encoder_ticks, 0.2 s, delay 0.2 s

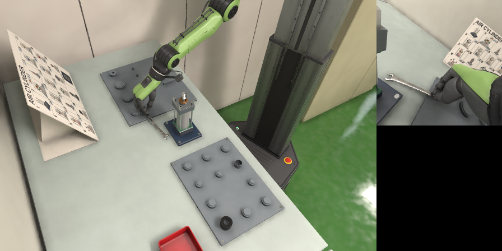R joints 18 10 57 -37 16, 580 -271 31, 4 1 -100, 96 -27 4, 0, tips 15 41 125, 24 51 126, 6 52 126, -10 40 66. Torso joints 945. Base. Camera 1082 345 881, -50 -40 -77, -66 75 3
2253,2159,2698,1626,2235,0,15,41,125,24,51,126,6,52,126,-10,40,66,945,0,0,2048

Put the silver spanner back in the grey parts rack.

2253,2156,2695,1624,2233,16,15,32,125,24,62,126,6,61,126,-10,41,66,945,0,0,2048
